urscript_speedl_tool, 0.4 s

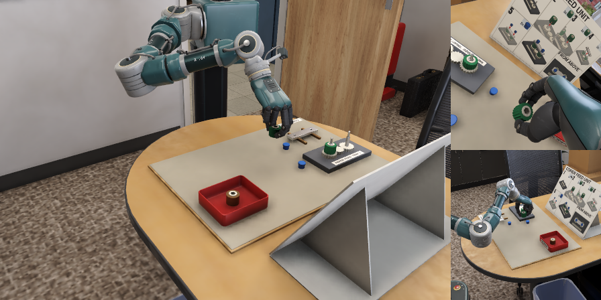R 136 445 897, 0 100 0, 58 1 -82, 25, tips 15 25 124, 24 66 125, 6 65 125, -11 42 56, -22 42 51. Base. Camera 566, 1 49 87, 100 -1 0

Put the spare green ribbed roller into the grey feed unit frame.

speedl(in_tool([0.213, 0.071, -0.002, -0.01, -0.02, -0.22]), a=5)
rq_move(228)
set_thumb([0.000, 0.000, 0.000])
set_index([0.000, 0.000, 0.000])
set_middle([0.000, 0.000, 0.000])
set_ring([0.000, 0.000, 0.000])
set_little([0.000, 0.000, 0.000])
set_base([0.000, 0.000, 0.000])
